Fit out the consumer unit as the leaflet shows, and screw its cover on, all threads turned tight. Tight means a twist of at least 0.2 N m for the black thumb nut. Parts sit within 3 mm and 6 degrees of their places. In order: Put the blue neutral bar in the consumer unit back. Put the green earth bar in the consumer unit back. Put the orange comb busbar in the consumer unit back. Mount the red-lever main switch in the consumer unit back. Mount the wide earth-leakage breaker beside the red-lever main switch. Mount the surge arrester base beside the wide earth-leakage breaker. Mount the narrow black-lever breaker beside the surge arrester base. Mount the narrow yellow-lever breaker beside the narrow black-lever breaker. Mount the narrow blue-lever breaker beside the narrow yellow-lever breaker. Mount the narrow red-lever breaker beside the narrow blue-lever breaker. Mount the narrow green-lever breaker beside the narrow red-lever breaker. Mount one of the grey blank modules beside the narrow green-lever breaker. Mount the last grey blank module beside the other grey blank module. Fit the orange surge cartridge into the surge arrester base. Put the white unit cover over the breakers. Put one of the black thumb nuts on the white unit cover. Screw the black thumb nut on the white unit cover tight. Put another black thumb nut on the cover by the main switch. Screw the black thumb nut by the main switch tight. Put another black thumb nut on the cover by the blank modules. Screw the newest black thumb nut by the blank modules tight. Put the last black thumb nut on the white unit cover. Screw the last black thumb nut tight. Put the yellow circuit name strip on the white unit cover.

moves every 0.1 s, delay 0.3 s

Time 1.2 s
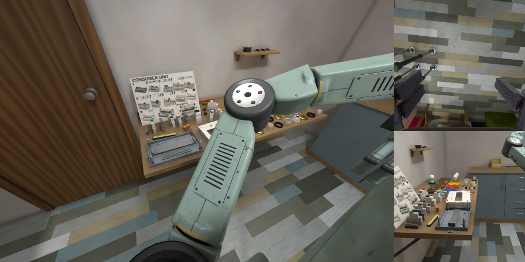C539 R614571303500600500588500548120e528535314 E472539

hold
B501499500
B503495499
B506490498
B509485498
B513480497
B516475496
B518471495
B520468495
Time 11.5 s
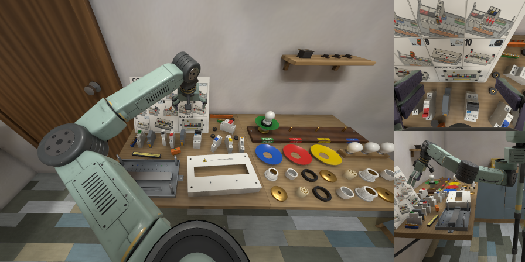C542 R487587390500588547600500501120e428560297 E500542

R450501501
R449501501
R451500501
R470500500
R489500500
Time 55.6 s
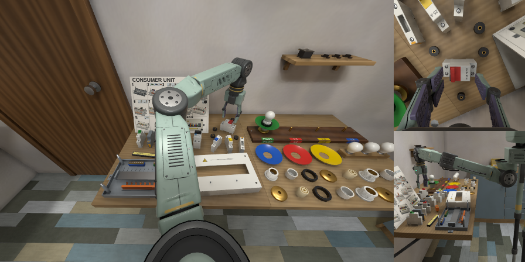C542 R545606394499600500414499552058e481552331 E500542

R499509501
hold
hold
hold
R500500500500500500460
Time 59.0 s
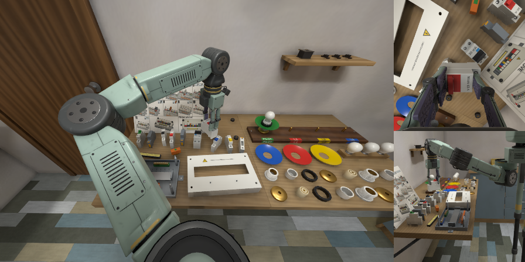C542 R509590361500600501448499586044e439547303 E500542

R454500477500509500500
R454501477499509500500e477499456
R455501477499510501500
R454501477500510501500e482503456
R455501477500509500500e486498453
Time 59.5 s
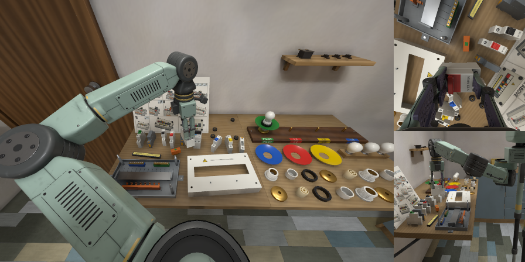C542 R483590348501600501465500594044e423551283 E500542

R454500478499509500500e489498454
R455500478499509500500e492498456
R455501478500509500500e495498456
R454501477500509500500
R455500478500509501500e498501462
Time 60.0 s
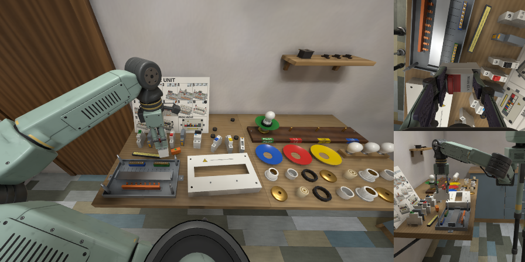C542 R461590337500600501480499598044e416551259 E500542

R455500478500510501500e502496462
R455502478499509501500
R459512481500505500500e502504471
R465523487500502500500e503500475
R479528492
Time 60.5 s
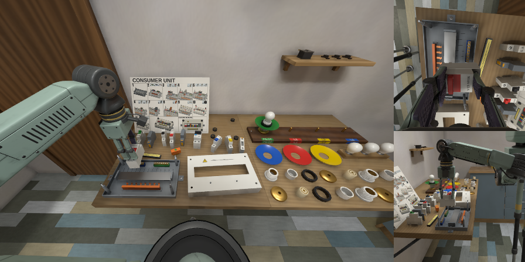C542 R435592323500600501499499600044e415552238 E500542

R492525497
R500515500
hold
hold
hold
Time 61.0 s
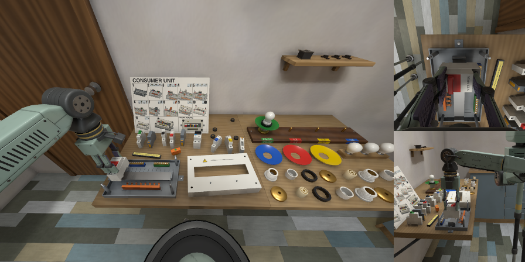C542 R425604319500600500501500600044e416556230 E500542

R499501500
R498502499
R498504499
R499505500
R500506500
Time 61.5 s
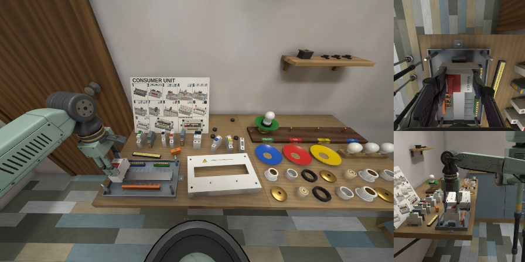C542 R425604319500600500501500600044e415556230 E500542

R500506500
R500504500
hold
hold
hold
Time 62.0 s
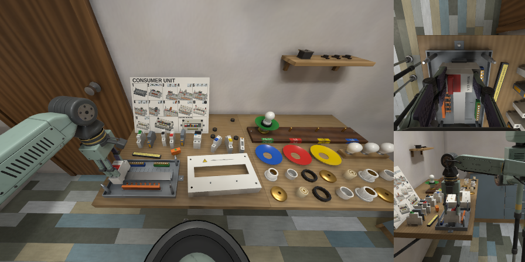C542 R425607319500600500501500600044e415558230 E500542

R500500500
R500501500
R500503500
R501504500
R501505500
R500506500
R500506500
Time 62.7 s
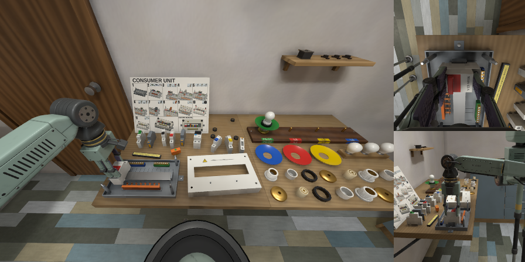C542 R425609319500600500501500600044e415558230 E500542

R500506499
hold
hold
R501502500
R500498500
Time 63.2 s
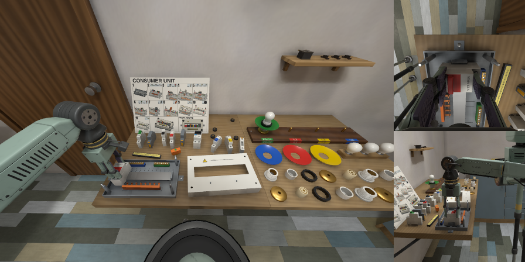C542 R425610319500600501501499600044e415559230 E500542

R500497499
hold
hold
R501497500500500500515
R501497500500500500511
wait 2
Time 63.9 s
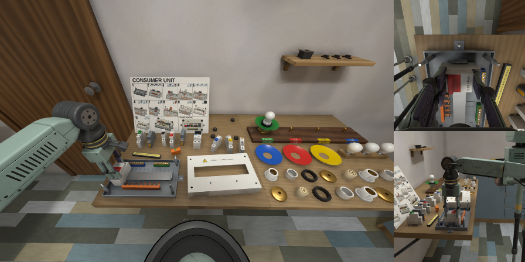C542 R425610319500600501501499600047e415559229 E500542

R499491500
R500473499
R500469499
R500482500500500500505
hold
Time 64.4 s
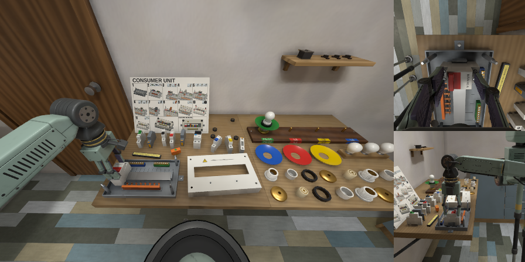C542 R425602319500600501501499600056e415557230 E500542

hold
R500500500500500500497
hold
hold
R507500504500492500500
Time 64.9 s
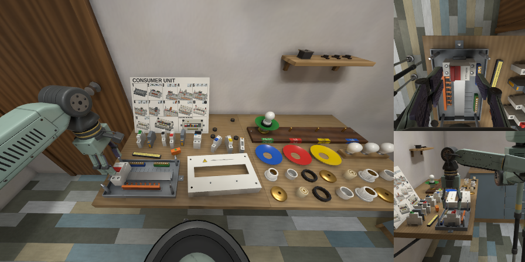C542 R425600319500600501501499600061e416554230 E500542

R515500508500484500500
R518500510499482500500
R516500510499481500500
R516500511500481500500e504486511
R516500510501481500500
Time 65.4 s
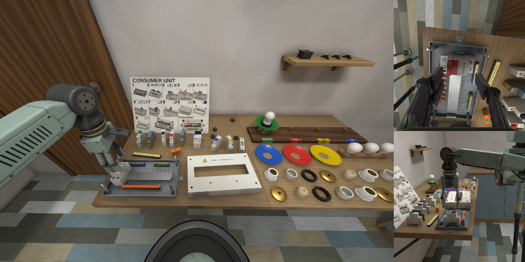C542 R429600322500600500483500599058e416551233 E500542

R517499510501481500500
R516499510500482500500e499498514
R516499511500482499500e496505517
R516500511500482499500
R517500511500481500500e502496514
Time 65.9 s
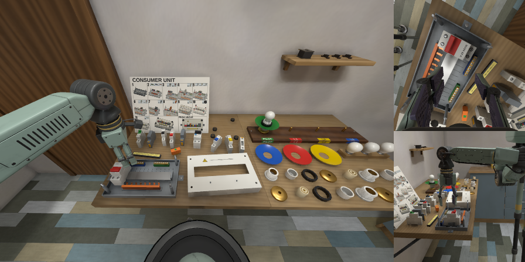C542 R438599327499600500450499587058e418546240 E500542

R517500510500482500500e500500515
R517499511500482500500e498505517
R516499510500482500500
R516500510500481500500e503496515
R516499511501481500500e501500516
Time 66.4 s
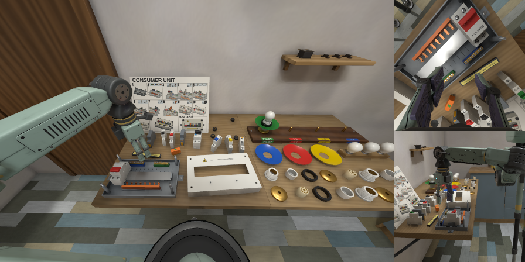C542 R447599333500600500424500565058e417546248 E500542

R516500512501481500500e499505519
R516500512500482500500
R517500512500482500500
R517499511500481500500e503500518
R516499510500481500500e501508519
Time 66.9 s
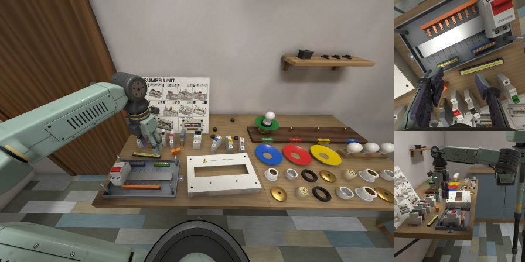C542 R455599339499600500406499535058e418546257 E500542

R516499511500482499500
R517499511500482500500
R517499511501481500500e505499517
R516500511501481500500e502508519
R515501511500482500500
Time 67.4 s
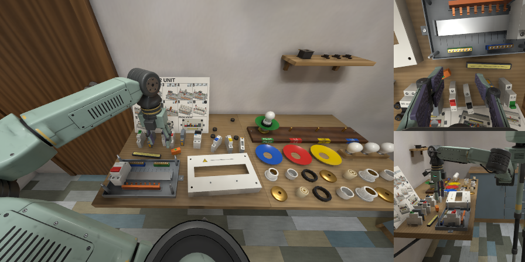C542 R465598346499600500400499498058e420545267 E500542

R516500511500482500500
R517499510500481500500e506501517
R517500510500481500500e504509519
R517501510500481500500
R517500511501481500500
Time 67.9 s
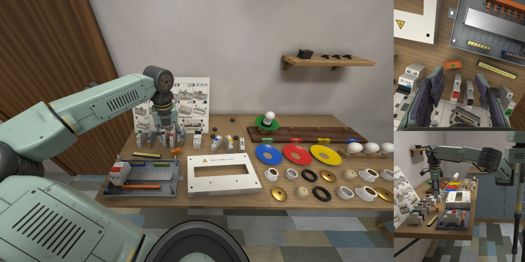C542 R474598351499600500407499464058e423545276 E500542

R517499511501482500500e509494515
R516500511500482500500e507502518
R516500512500481499500e507508520
R515500511500482500500
R516499510500482500500
